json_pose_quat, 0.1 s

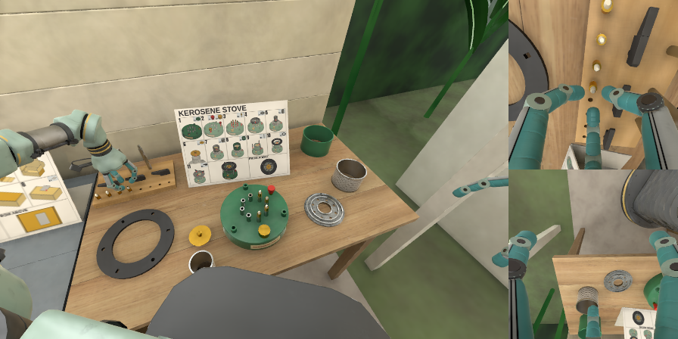R 378 -400 298, 0 0 -100, 1 100 0, 142, tips 0 -82 147, 71 41 147, -71 41 147. L 480 570 80, 0 0 -100, 36 93 0, 26, tips 0 21 146, 18 -10 146, -18 -10 146. Base. Camera 104 16 641, 68 14 -72, 20 -98 0
{"right": {"position": [0.378, -0.400, 0.298], "rotation": [0.001, -0.004, -1.000, 0.001], "gripper": 0.142, "thumb": [0.000, -0.082, 0.147], "index": [0.071, 0.041, 0.147], "middle": [-0.071, 0.041, 0.147]}, "left": {"position": [0.480, 0.570, 0.080], "rotation": [0.002, -0.181, -0.983, 0.001], "gripper": 0.026, "thumb": [0.000, 0.021, 0.146], "index": [0.018, -0.010, 0.146], "middle": [-0.018, -0.010, 0.146]}, "base": [0.000, 0.000, 0.000]}

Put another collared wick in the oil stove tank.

{"left": {"position": [0.481, 0.571, 0.057], "gripper": 0.025, "thumb": [0.000, 0.020, 0.147], "index": [0.018, -0.010, 0.147], "middle": [-0.018, -0.010, 0.147]}}
